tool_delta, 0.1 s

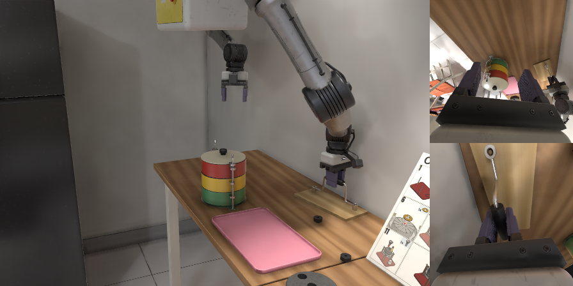R 389 485 1221, 0 100 0, -86 0 -52, 19. L 73 257 1533, -3 99 -14, 98 0 -22, 70. Base. Camera 562, 0 27 96, 100 1 0

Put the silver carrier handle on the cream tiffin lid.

R496503470500500503481 L500500500
